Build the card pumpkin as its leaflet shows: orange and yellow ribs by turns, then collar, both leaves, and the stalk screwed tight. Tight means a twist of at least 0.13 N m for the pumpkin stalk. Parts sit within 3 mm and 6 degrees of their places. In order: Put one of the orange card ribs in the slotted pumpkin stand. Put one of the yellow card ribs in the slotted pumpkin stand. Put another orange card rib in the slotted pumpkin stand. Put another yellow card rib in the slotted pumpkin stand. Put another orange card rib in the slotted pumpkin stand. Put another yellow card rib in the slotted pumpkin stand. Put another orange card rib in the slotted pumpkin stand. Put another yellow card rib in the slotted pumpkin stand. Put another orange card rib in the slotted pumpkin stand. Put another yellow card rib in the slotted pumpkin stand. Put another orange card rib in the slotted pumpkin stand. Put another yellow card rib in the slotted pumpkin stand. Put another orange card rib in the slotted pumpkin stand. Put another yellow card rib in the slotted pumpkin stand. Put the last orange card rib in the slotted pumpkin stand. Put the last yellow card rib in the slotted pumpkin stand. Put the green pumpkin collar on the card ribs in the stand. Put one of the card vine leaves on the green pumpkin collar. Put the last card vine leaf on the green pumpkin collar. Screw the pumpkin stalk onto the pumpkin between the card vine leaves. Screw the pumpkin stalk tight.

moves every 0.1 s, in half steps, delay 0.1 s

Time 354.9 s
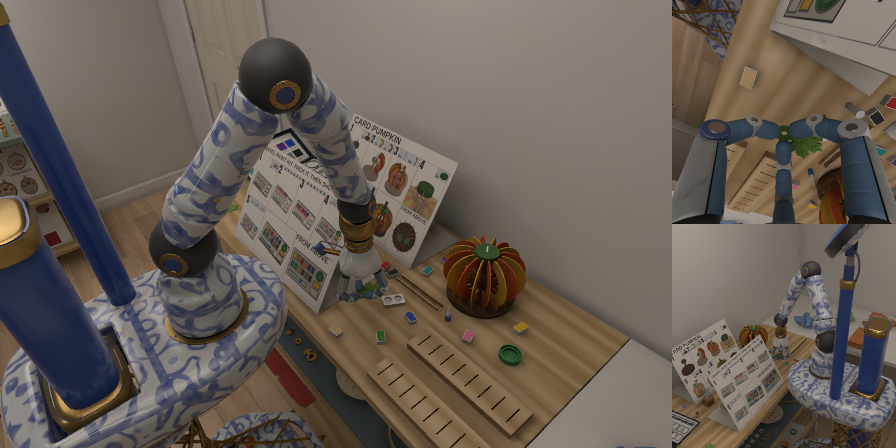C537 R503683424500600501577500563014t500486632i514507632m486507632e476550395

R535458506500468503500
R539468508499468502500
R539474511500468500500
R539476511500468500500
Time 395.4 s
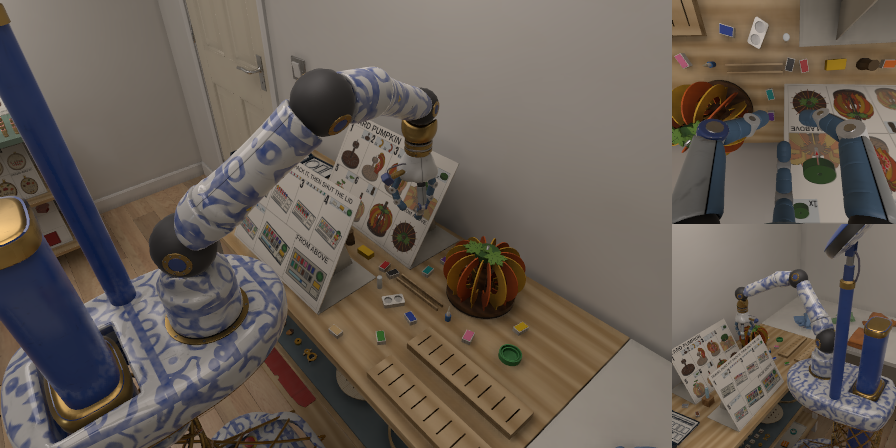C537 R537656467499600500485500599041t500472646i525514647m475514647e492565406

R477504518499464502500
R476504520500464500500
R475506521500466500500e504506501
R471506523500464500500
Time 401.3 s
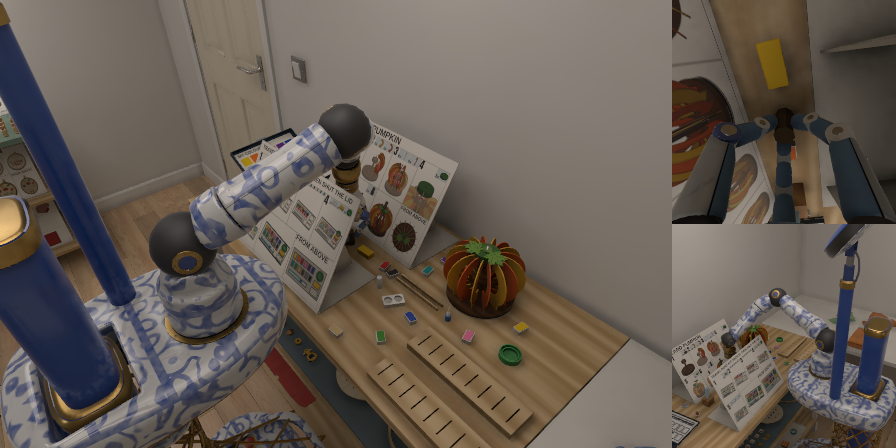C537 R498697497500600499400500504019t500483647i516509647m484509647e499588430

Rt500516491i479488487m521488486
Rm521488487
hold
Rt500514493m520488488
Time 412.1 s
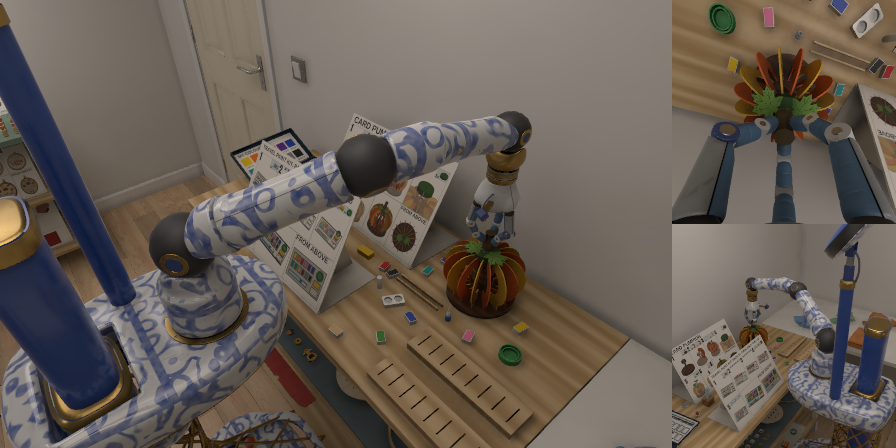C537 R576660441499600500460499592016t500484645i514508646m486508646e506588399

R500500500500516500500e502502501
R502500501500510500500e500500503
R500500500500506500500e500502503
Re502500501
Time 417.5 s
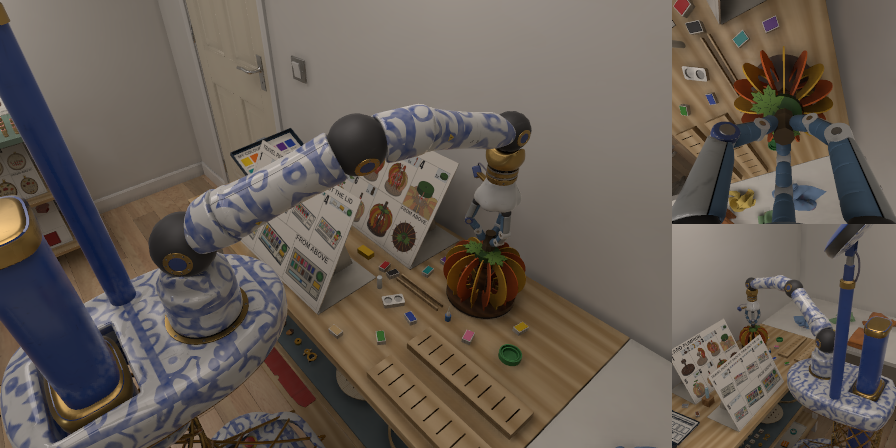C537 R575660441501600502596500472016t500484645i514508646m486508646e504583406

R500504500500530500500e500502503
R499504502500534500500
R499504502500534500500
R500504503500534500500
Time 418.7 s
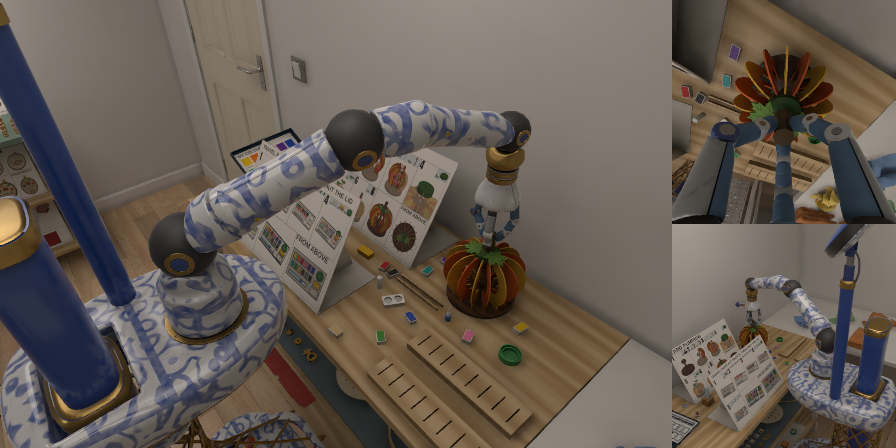C537 R576660441501600501551500414016t500484645i513508646m485508646e503582409

R499504502500534500500
R499504502500534500500
R499504502500534500500
R499504502500534500500
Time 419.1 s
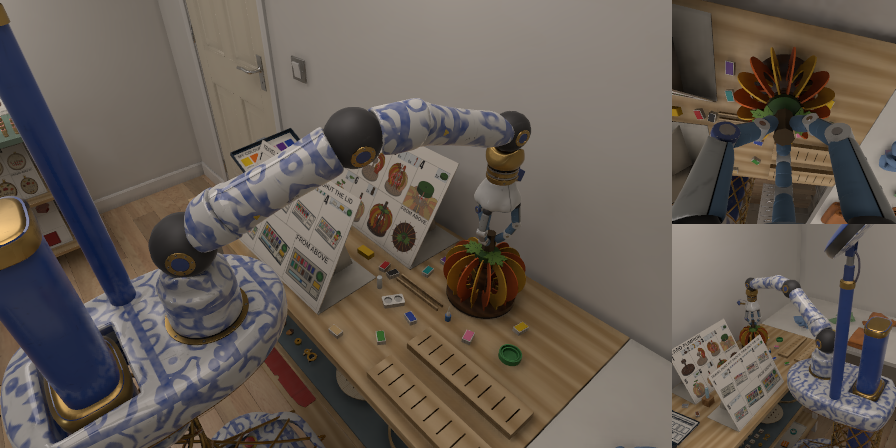C537 R576660441502600500527500404016t500484645i514508646m486508646e502581410

R499504502500534500500
R499506502500534500500e503504500
R500504503502536501500e503504500
R500504503502536501500e502502504
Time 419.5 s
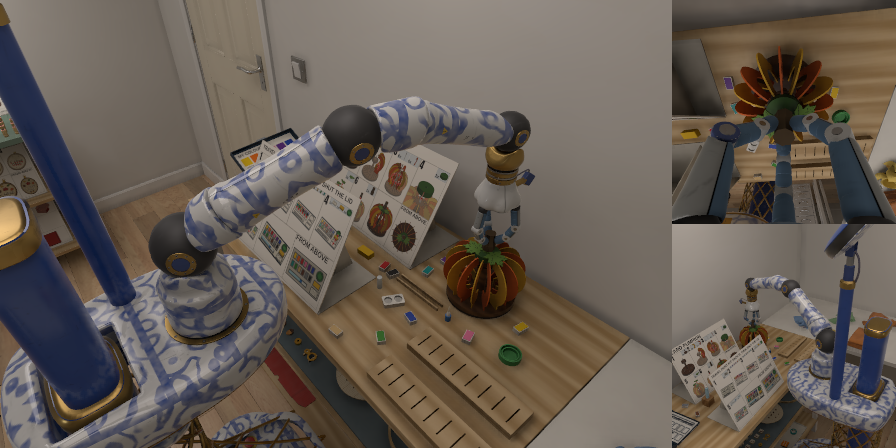C537 R576660441502600500501500400016t500484645i514508646m486508646e502581411

R500506503500534500500
R500506503500534500500
R500506500500534500500
R500506500500534500500
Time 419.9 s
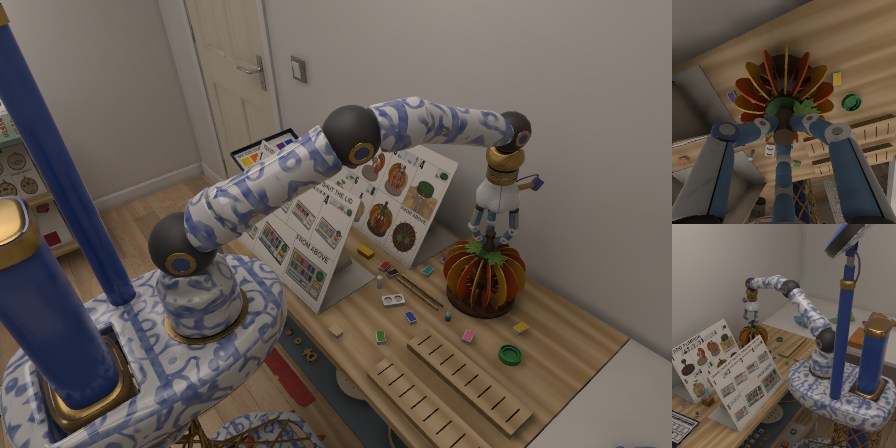C537 R576660441502600500474500403016t500484645i514508646m485508646e502581412

R499506502500534500500
R499504502500534500500
R500504503500534500500t499514493i481490489m521489487
R500504503500536500500
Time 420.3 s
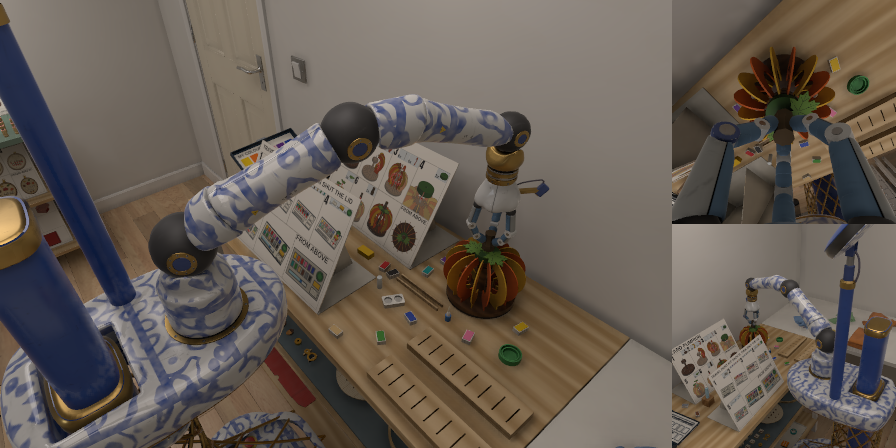C537 R576660441502600500451501413016t500484645i514508646m486508646e501580413

R500504503500536500500
R502504501500534500500
R502504501500528500500
R500504503500524500500
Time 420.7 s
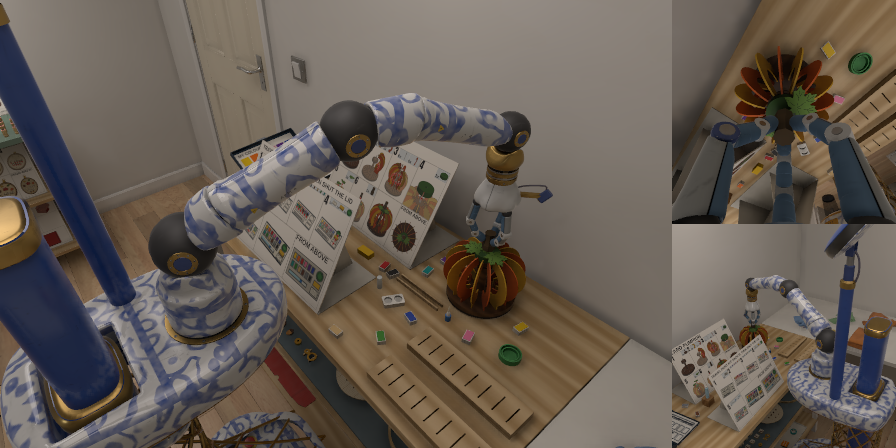C537 R576660441501600499429500429016t500484645i514508646m486508646e501580414

R500504503500518500500
R502504501500510500500
R502504501500506500500
hold
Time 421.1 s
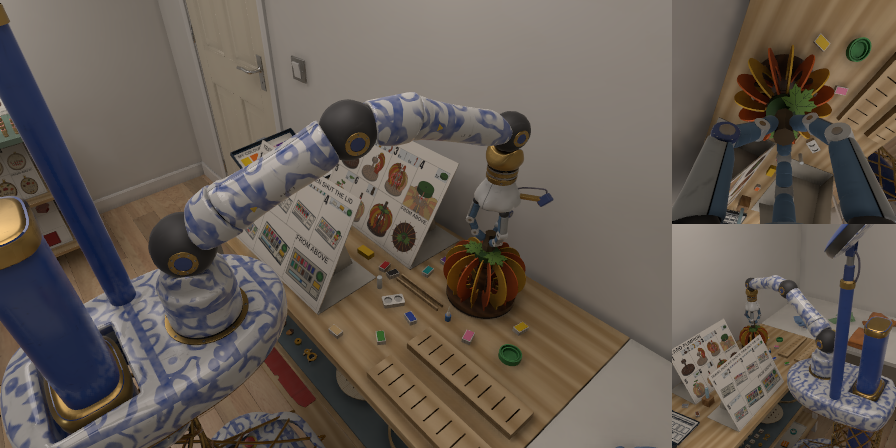C537 R576660441501600499420500440016t500484645i514508646m486508646e501580415

hold
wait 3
Rt499514493m520487487
hold
hold
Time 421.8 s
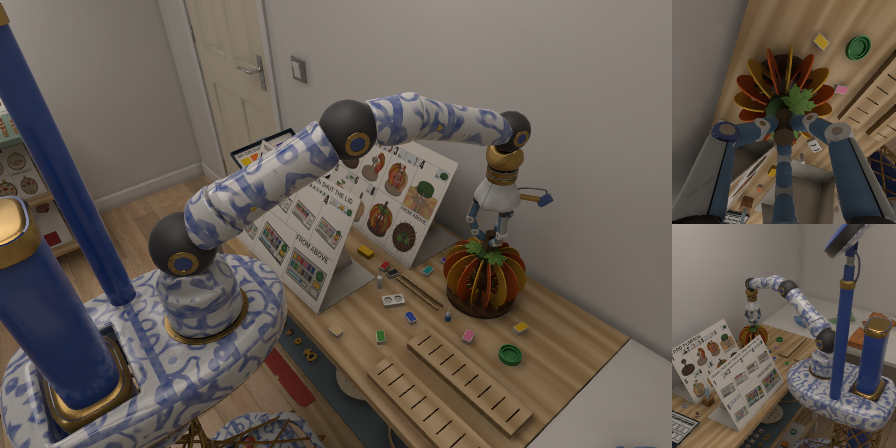C537 R576660441501600499419500441016t500484645i514508646m486508646e501581415

Rt499507497i490495495m511493494
Rt500501500i500499500m501500500
Rt500499500i501500500m500501500
Rt500498500i501501500m499501500
Rt500498500i501501500m499500500
Rt500497500i502501500m498501500
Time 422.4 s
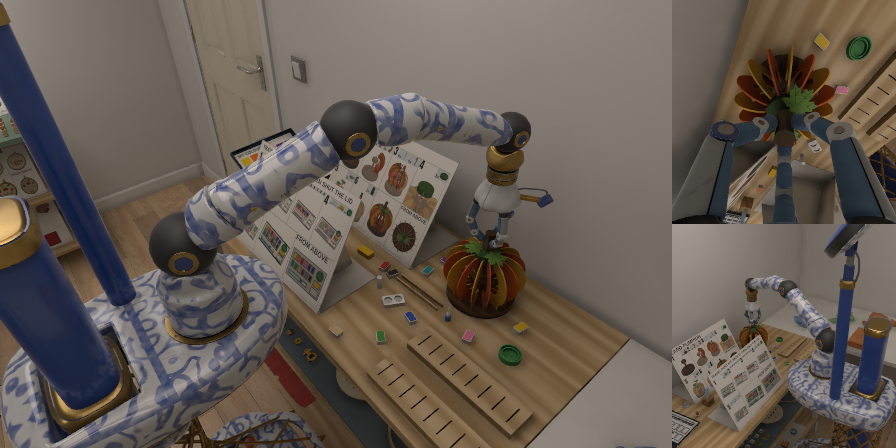C537 R576661441501600499419500441021t500482646i516509646m484510647e501581415

Rt500496500i505503499m495502499
Rt500495501i504503500m495502500
hold
hold
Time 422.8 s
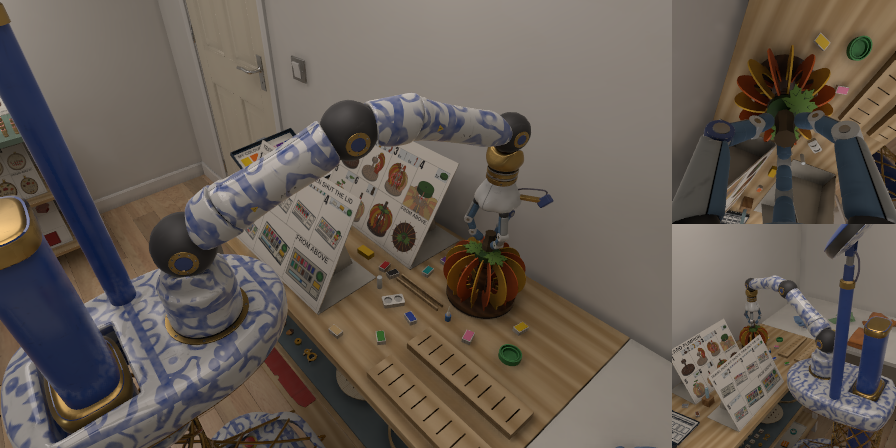C537 R576661442501600499419500441030t500478646i520512646m480512646e501581415

R500498500500494500500t500499500
R500498497500486500500
R500500497500474500500
R500500497500460500500
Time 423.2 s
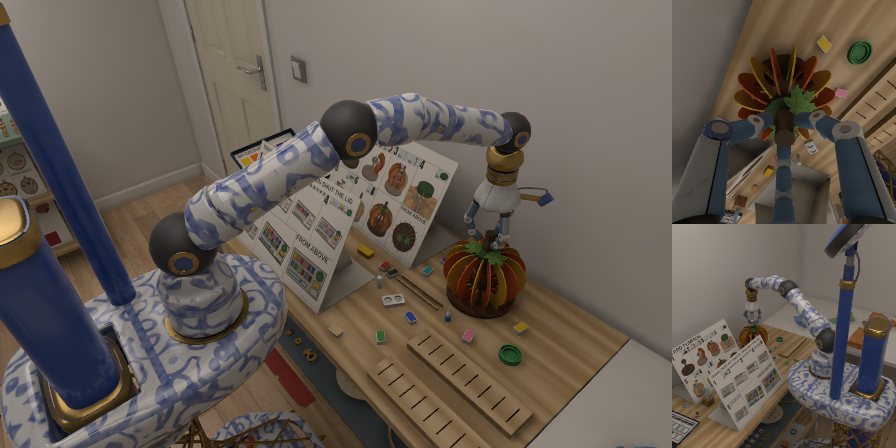C537 R576660441501600499424500435032t500476646i520512646m479512647e501581415

R500500500500440500500e506504485
R499500502500418500500
R500500500500406500500
R499498502500404500500
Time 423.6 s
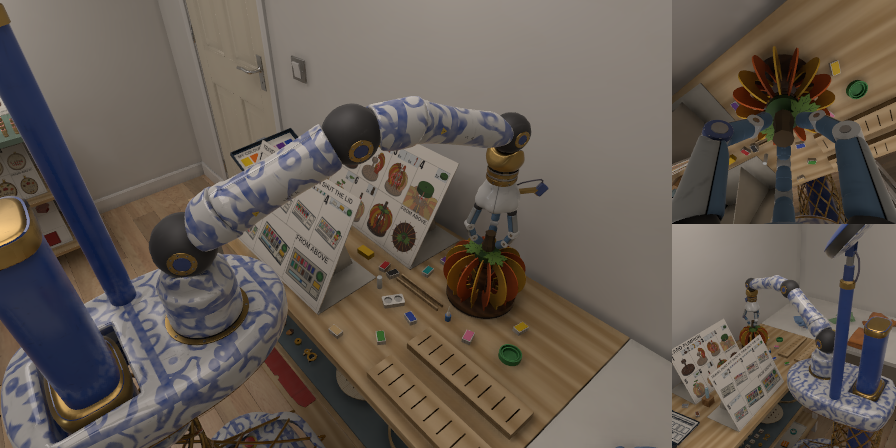C537 R576661441502600500467500406032t500476646i520512646m479512647e501581412

R498498499500402500500
R500500497500402500500
R500500500500402500500
R500498500500404500500
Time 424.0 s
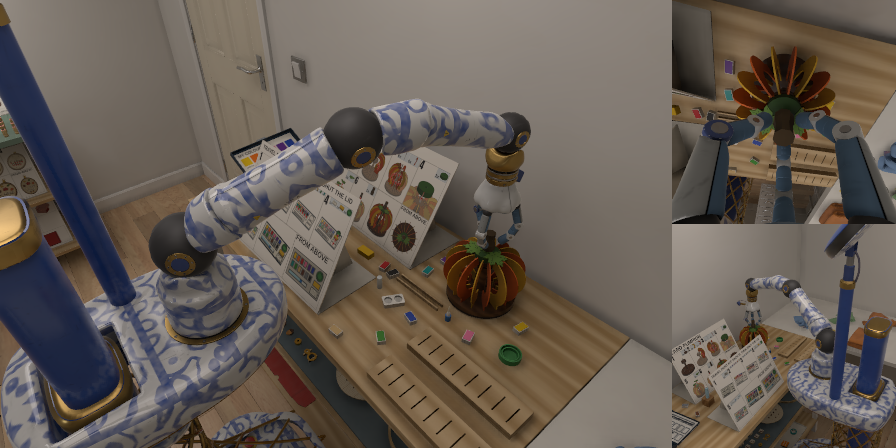C537 R576661441502600501540500409032t500476646i520512646m479512647e502581410

R501498498500404500500e508510481
R501500498500402500500e510512480
R500502500500402500500
R499500502500402500500
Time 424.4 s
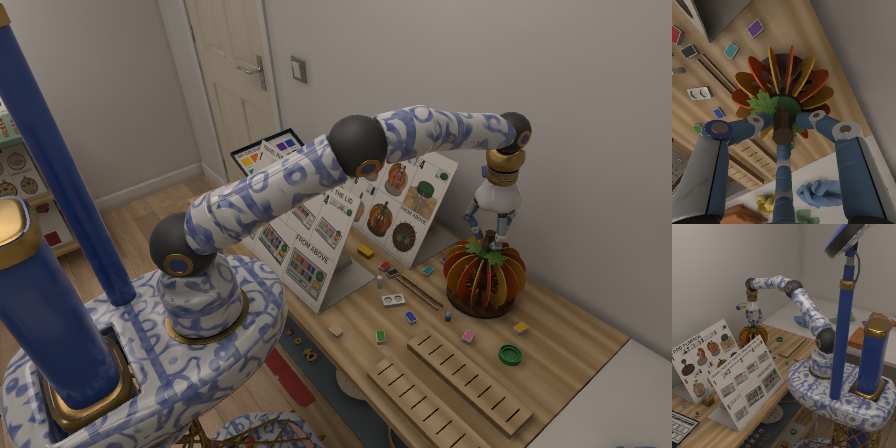C537 R576660441501600502592500460032t500476646i520512646m479512647e504583406

R499498502500402500500
R500500500500404500500
R500500500500404500500
R502500501500402500500
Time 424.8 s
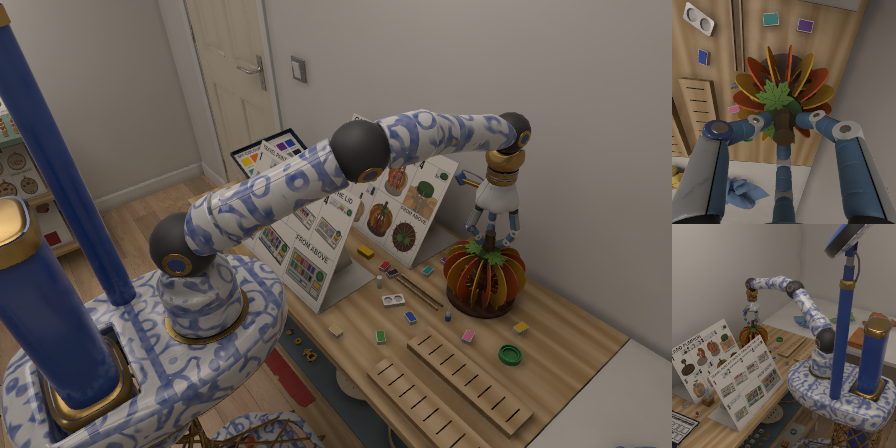C537 R575660441500600502594500534032t500476646i520512646m479512647e504584404

R500500500500402500500
R500502500500404500500e508512486
R498500499500404500500e508514486
R500500500500402500500e505510489
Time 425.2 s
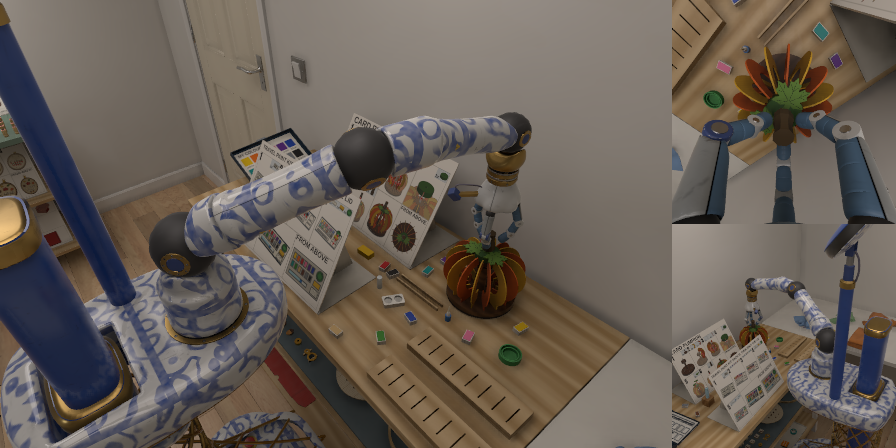C537 R576661441499600501546499589032t500476646i520512646m479512647e506586401

R499500502498402499500e504508491
R500498500498402499500
R498500499500402500500
R500500500500402500500
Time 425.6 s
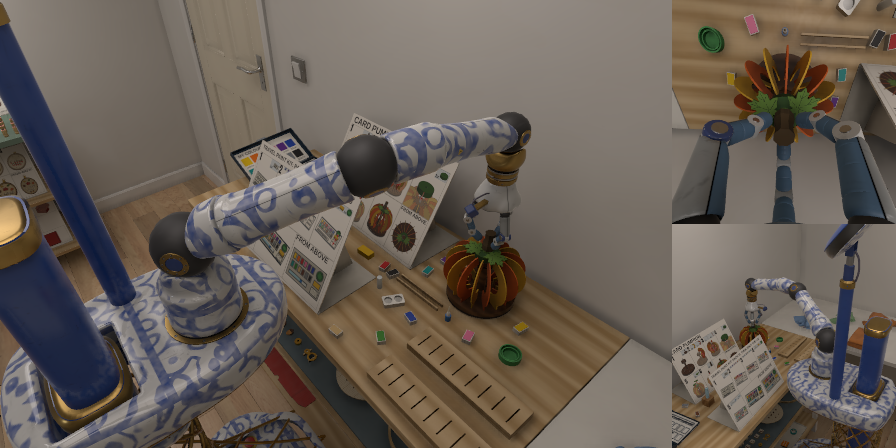C537 R576660441499600500473500596032t500476646i520512646m479512647e507588399

R500498500500404500500
R500498500500404500500
R500500500500402500500
R500500500500402500500e505514489
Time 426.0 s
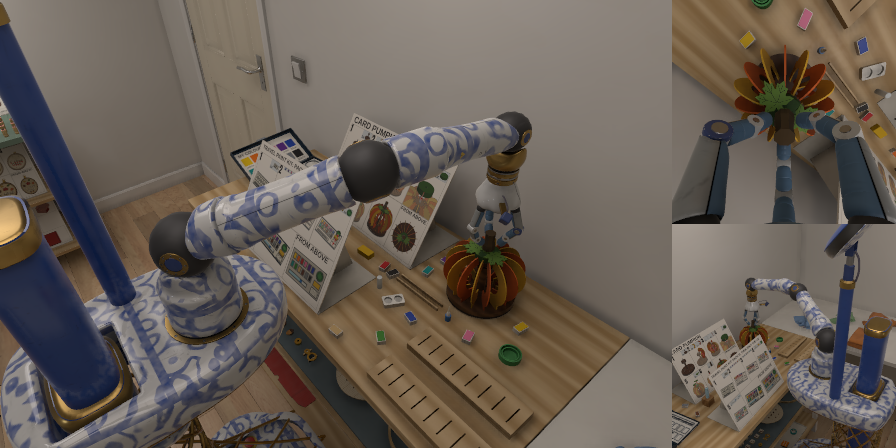C537 R576660441499600499415500552032t500476646i520512646m479512647e507590398

R500500500500410500500e504512488
R500500500500424500500e502508494
R499500502501442498500e501504496
R498498499501458498500e499502494
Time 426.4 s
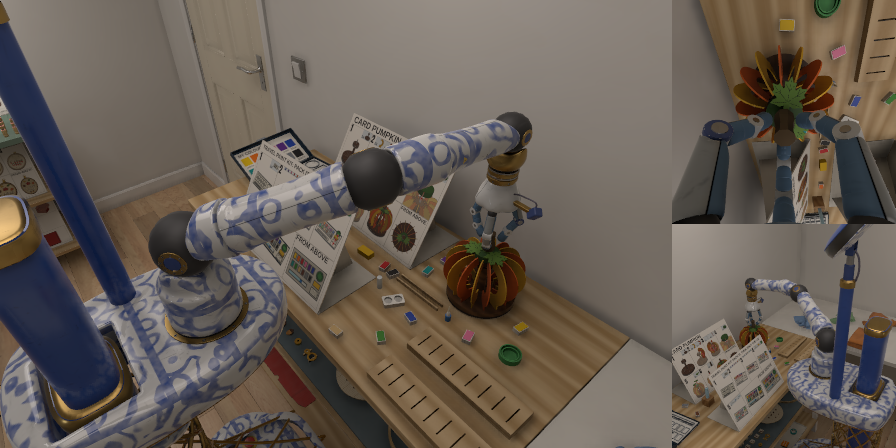C537 R576660441500600499400500492032t500476646i520512646m479512647e508592396

R500498497500474500500e500502497
hold
hold
hold
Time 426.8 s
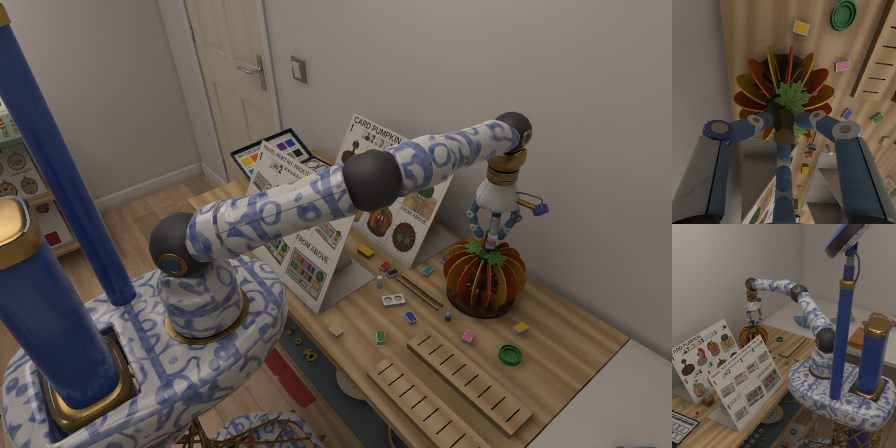C537 R576660441500600499403500476032t500476646i520512646m479512647e508593396

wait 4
Rt500505500i496497500m505498500
hold
Rm505498500
Rt500505500i496497500m505497500
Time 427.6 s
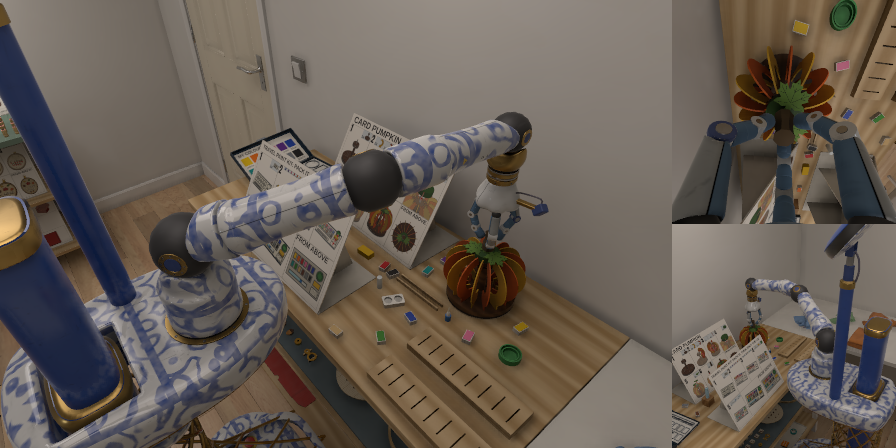C537 R576660441500600499403500476024t500480646i518510647m482510647e508593396

Rt500505500i496498500m505497500
Ri496498500m505497500
Rt500503499i496498498m504497498
Rt500509496i489493494m512493493
Rt500515492i482489488m519489487
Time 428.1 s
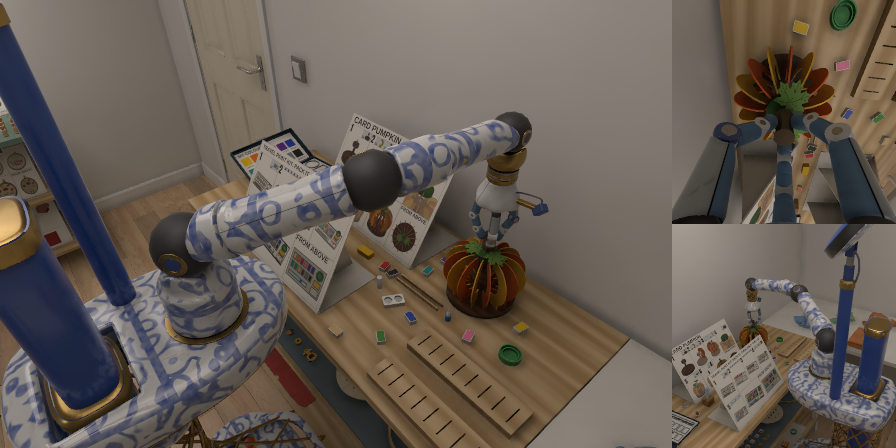C537 R576660441500600499403500476019t500483647i515509647m485509648e508593396

Rt500516491i480489487m521488486
Rm520488487
hold
Ri481489488
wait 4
R500496500
hold
hold
R498498499500506500500
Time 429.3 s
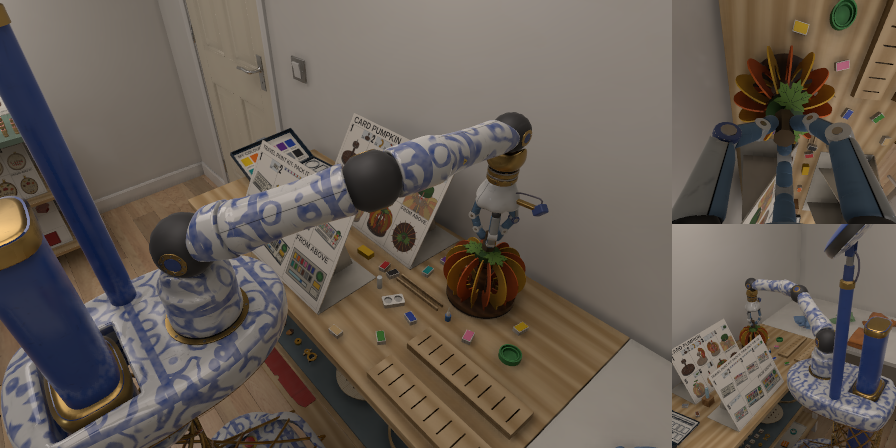C537 R576660441500600499403500476016t500484646i514508646m486509646e508593396

R498498499500514500500
R498498499500520500500
R500498500500524500500
R500498500500530500500
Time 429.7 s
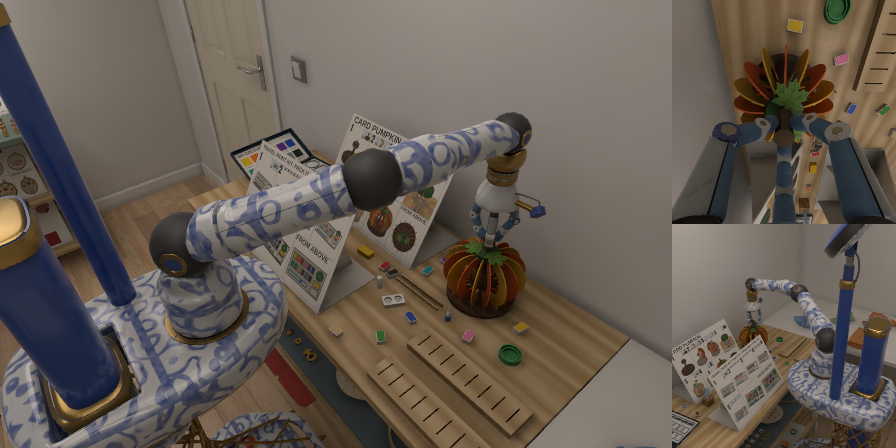C537 R576660441500600499401500487016t500484646i514508646m486508646e508592396

R500498500500536500500
R500498500500536500500
R500498500500536500500
R500498500500536500500
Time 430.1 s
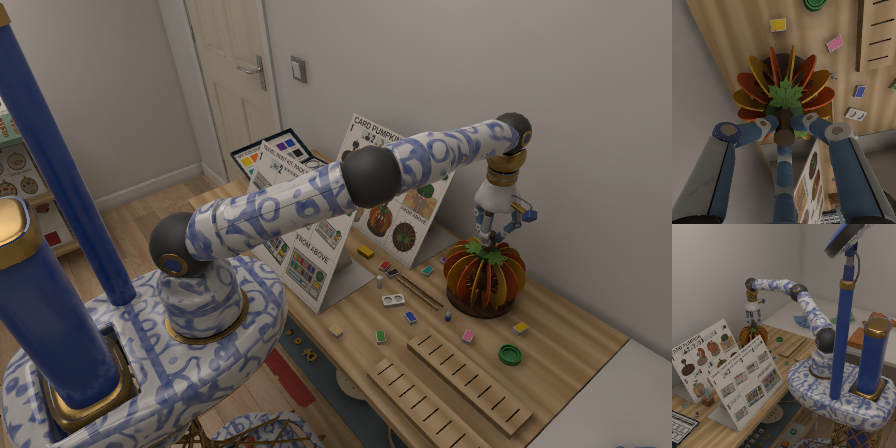C537 R576661441500600499401500514016t500484646i514508646m486509646e508592396

R500498500500536500500
R500498500498536499500t500510495i487493493m513490492
R500498500500536500500
R500498500500536500500e501502498
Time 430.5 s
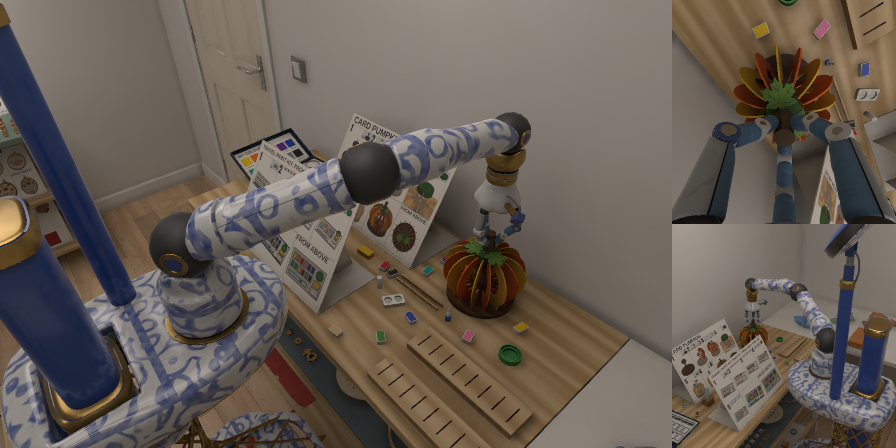C537 R576660441500600499409500541017t500484646i515508646m486509646e507590397

R500498500500536500500
R500498500500536500500
R500498500500536500500
R500498500500536500500
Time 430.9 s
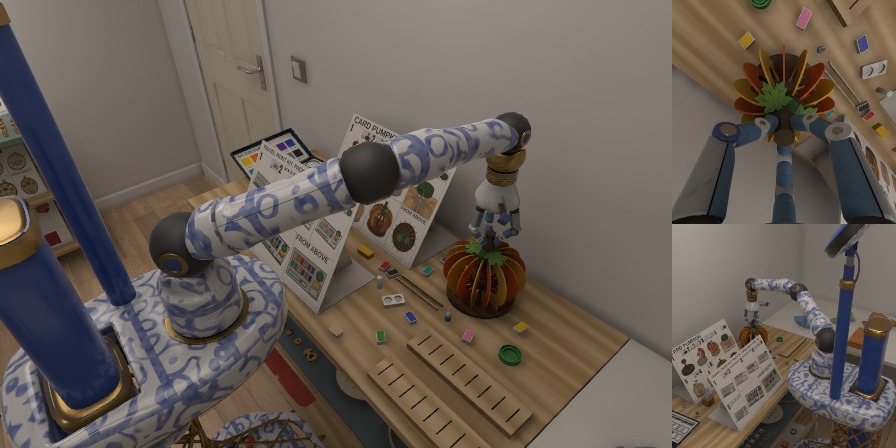C537 R576660441499600499424500565017t500484646i515508646m486508646e507590397

R500498500500536500500
R500498500500536500500
R500498500500536500500
R500498500500536500500
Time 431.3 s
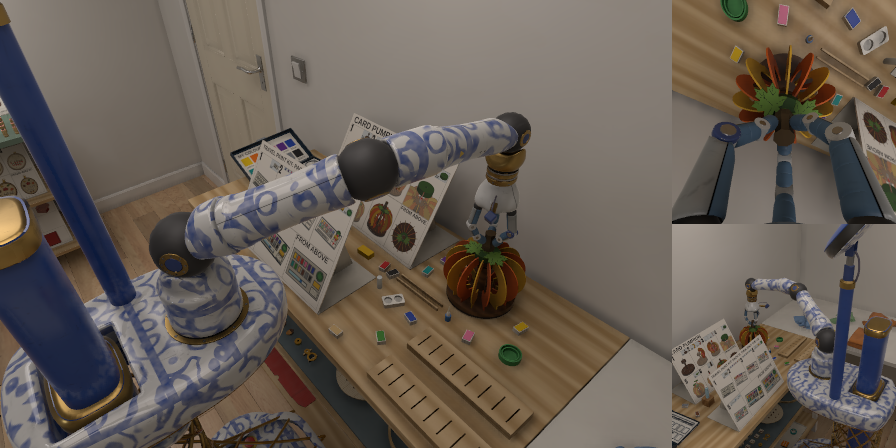C537 R576661441499600499444500583017t500484646i515508646m486508646e507589398

R500500500500536500500
R500500500500536500500
R500498500500534500500
R500498500500534500500
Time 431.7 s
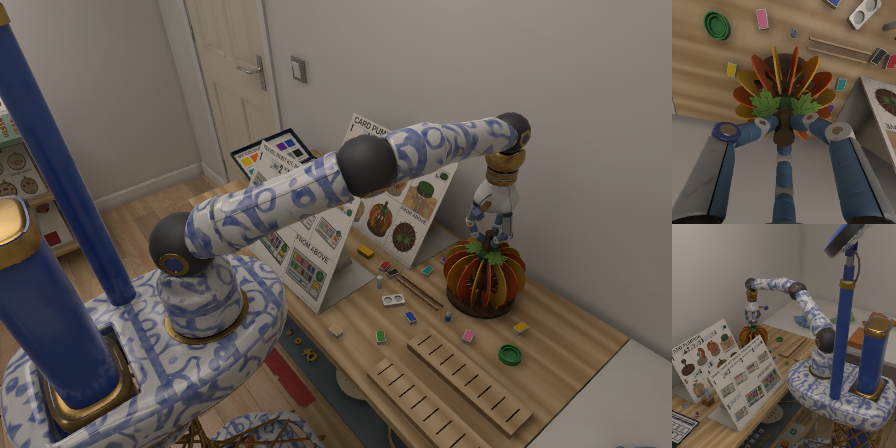C537 R576661441499600500470500595017t500484646i515508646m486508646e507588399

R500498500500536500500
R500498500500536500500
R500498500500536500500
R500498500500530500500e501502498
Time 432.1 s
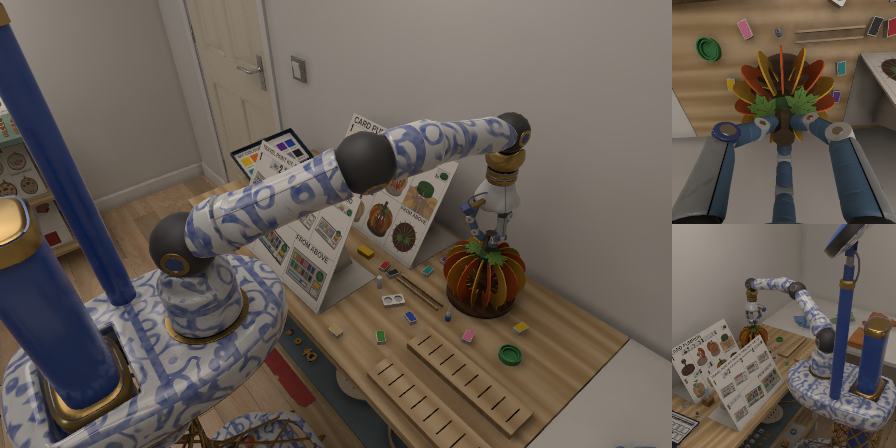C537 R576661441499600500497500600017t500483646i515508646m486508646e506587400

R498498499500524500500m512490492
R500498497500518500500
R498498499500512500500
R500498500500506500500
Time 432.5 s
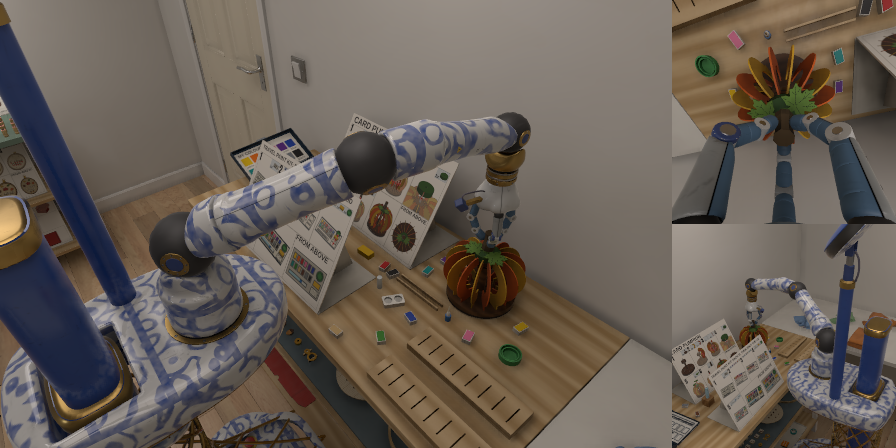C537 R576661441499600500514500599017t500484646i514508646m486508646e506587400

hold
hold
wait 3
R501498498500508500500
R500498500500514500500
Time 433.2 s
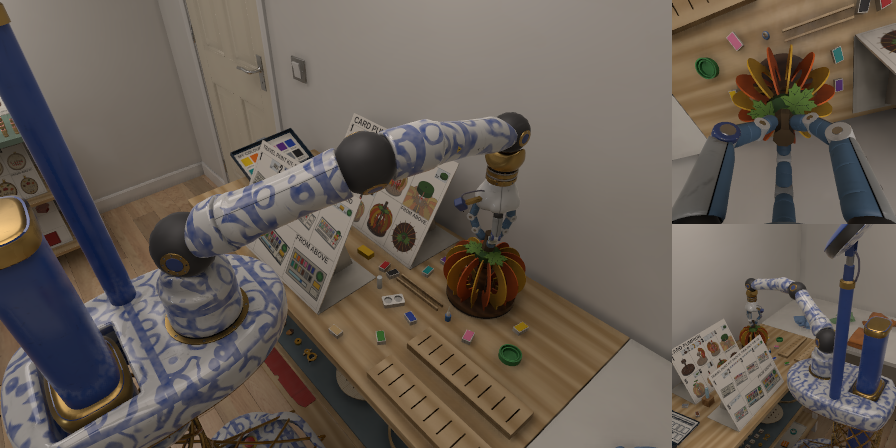C537 R576661441499600500515500599017t500483646i514508646m486508646e506587400

R500498500500520500500t500513494i486492492m514489491
R500498500500526500500t500514493i485491491
R500498500500530500500
R500498500500534500500
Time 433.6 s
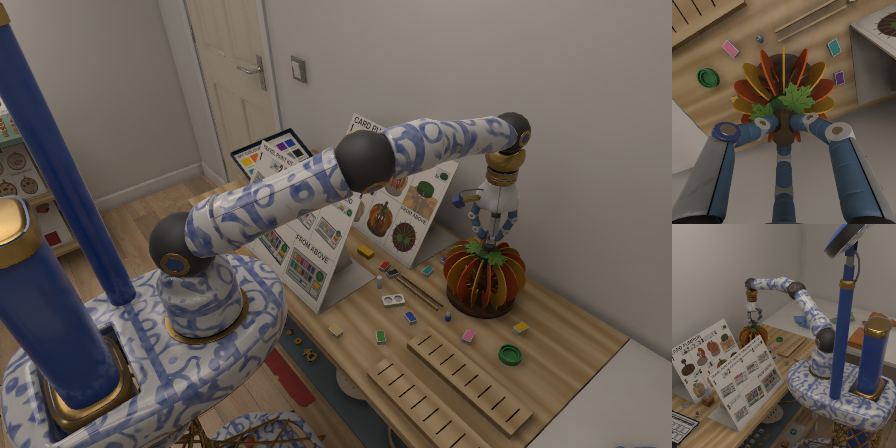C537 R576661441499600500530500595017t500484646i515508646m486508646e506587401

R500500500500536500500
R500500500500536500500
R500498500500536500500
R500498500500536500500
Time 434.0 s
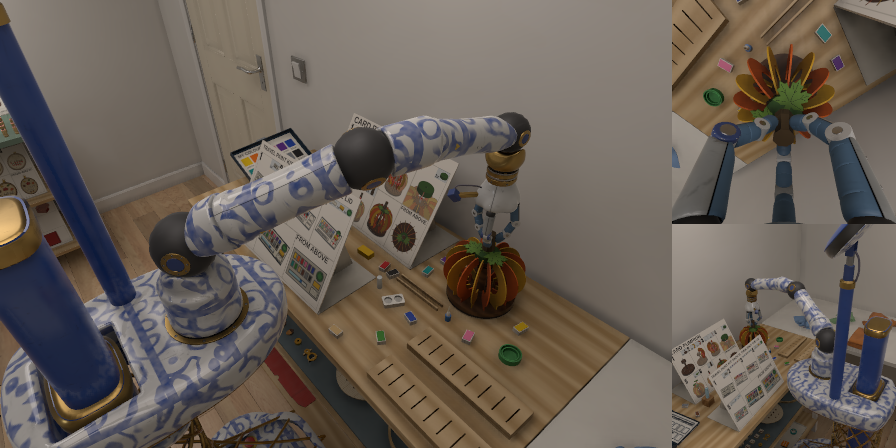C537 R576661441499600501554500584016t500484646i514508646m486508646e506586402

R500500500500536500500t500511495i487493494m512490493
R499500502500536500500m510492494
R499504502502536501500t500509496i487493493m513495493
R500504500502536501500t500511495i485492492m516494492
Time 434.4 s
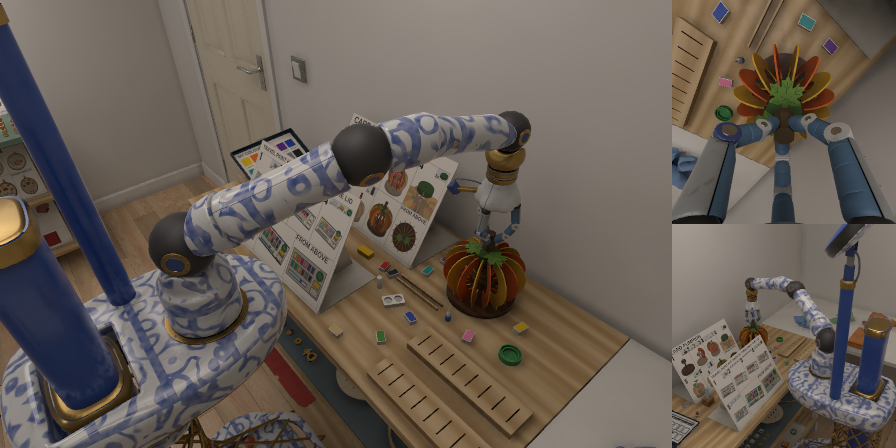C537 R576660441499600501576500565012t500486645i512506645m487504645e505585403

R498504499500536500500t500512494i484492491m517493491
R497504500500536500500t500513494i483492490m517492490e500500500
R499504502499536502500t500513493i482491489m518491489e501504498
R500504500499536502500e502502504
